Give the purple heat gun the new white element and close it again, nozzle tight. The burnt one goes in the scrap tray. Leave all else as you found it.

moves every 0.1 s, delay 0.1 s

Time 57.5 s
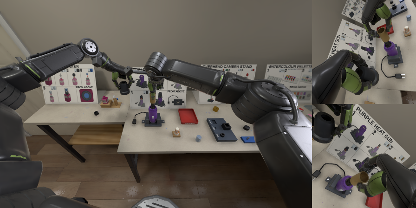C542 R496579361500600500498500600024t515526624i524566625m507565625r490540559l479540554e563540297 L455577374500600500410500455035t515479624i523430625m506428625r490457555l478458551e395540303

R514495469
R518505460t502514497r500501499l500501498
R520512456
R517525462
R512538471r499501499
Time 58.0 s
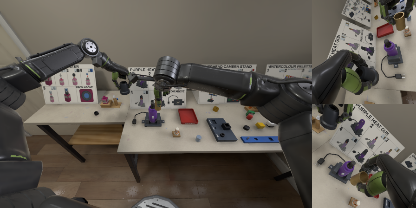C542 R503582344500600501498499600024t516526624i524566625m507565625r490542557l478541551e576539294 L455577375500600500410500455035t515479624i523430625m506428625r490457555l478458551e395540303

R507548482e510528501
R503552490e504538503
R502554494 L501499499
R503552496
R502546497
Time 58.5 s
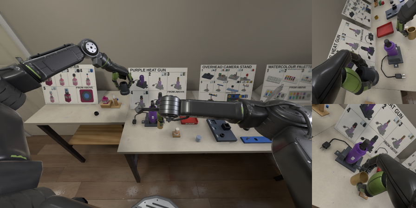C542 R506612337500600500498500600024t516526624i524566625m507565625r490542556l478541551e582558294 L455578375500600500410500455035t515479624i523430625m506428625r490457555l478458551e395540303

R501538498
R500527498
R501517498
R501511499
R501509499
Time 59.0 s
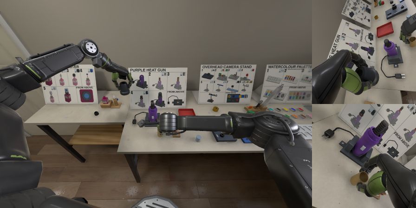C542 R506626336500600500498500600024t516526624i524566625m507565625r490542556l478541551e581566293 L455577375500600500410500455035t515479624i523430625m506428625r490457555l478458551e394540303

R501505499
hold
Lt501469490m500517493
hold
Rt501511497i499494498m500495498r500501500
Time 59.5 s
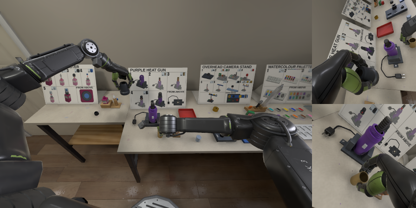C542 R506628336500600500498500600024t516526624i524566625m507565625r490542556l478541551e581566293 L455577375500600500410500455035t515479624i523430625m506428625r490457555l478458551e395540303

Rt500504499i500498499m500498499r500501500
R500498499t500499500i500501500m500501500r500499500
Rt500497500i500503500m500503500r500499500
Rt500495500i500505500m500505500
Rt500488500i500513500m500515500r500499504l500500503
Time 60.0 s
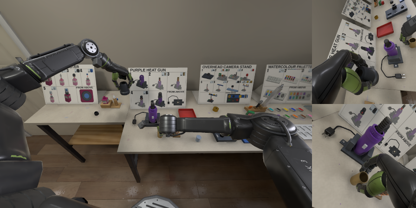C542 R506628336500600500498500600029t516523624i524568625m507567625r490542556l478541551e581566293 L455577375500600500410500455035t514479624i523430625m507428625r490457555l478458551e395540303

R501497499t500491500i500510500m500512500l500499503
R501488499r500499507l501498506
R500477499t500499500l500499503
R499464500r500500504l500500503
R499454502r500500502l500500502
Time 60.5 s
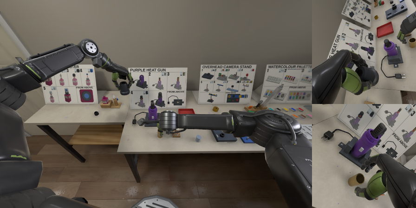C542 R506619337500600500498500600050t515514624i524579625m507580625r490540564l478540557e581561294 L455577375500600500410500455035t514479624i523430625m507428625r490457555l478458551e394540303

R497448507r500500502
R495448512 Lt503469490i499514496
R491452521l501500501
R487459529
R484468536e470491507
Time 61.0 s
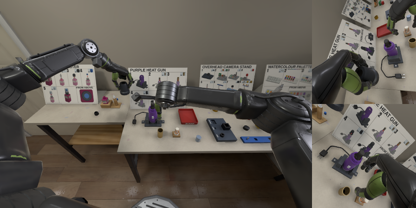C542 R503595345500600500498500600050t515514624i524579625m507580625r490540566l479539559e578549295 L455577375500600500410500455035t514479624i524430625m507428625r490457555l478458551e394540303

R483478539l500500501e466496507
R486491533
R490502524
R495516513
R499525505
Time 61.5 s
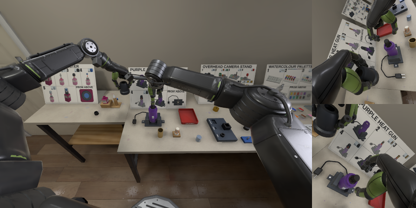C542 R495590362500600499498501600050t515514624i524579625m507580625r490540566l478539560e563547298 L455577374500600500410500455035t514479624i524430625m507428625r490457555l478458551e395540303

R501526500
R501521498
R501511498 Lt504468490
hold
R501499499
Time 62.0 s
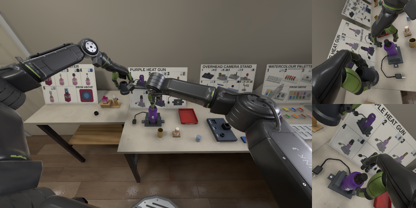C542 R495600362500600500498500600050t515514624i524579625m507580625r490540566l478539560e563552298 L455577374500600500410500455035t515479624i524430625m507428625r490457555l478458551e395540303

hold
Rt500506500i499494500m500494500
Rt500512500i499488500m500488500
Rt500512500i500488500m500488500
R501498499t500511500i500489500m500488500
Rt500511500i500489500m500488500
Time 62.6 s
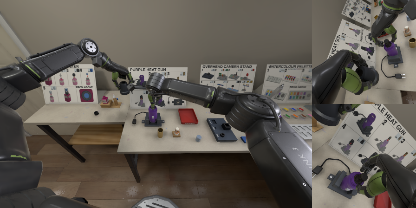C542 R495600362500600500498500600031t515524625i524569625m507570625r490540566l478539560e563552298 L455577374500600500410500455035t515479624i524430625m507428625r490457555l478458551e395540303

Rt500509500i500495500m500495500
Rt500499500i500499500m500497500
Rt500505498i499498499m499498498l500500499
Rt501510496i499494498m499495497r500500497l500500497
Rt501515495i499493498m499494497l501500497
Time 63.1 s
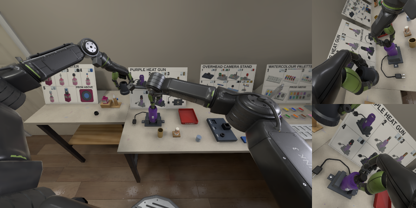C542 R495599362500600500498500600017t515530625i524563626m506561625r490540566l478539559e563552298 L455577374500600500410500455035t515479624i524430625m507428625r490457555l478458551e395540303

R501498499r500500497
R501491498i499491497m500494498r500500497l501501498
R501482498l501501498
R501475498i498491497r500500497l500500498
R502473499r500500497l500500498
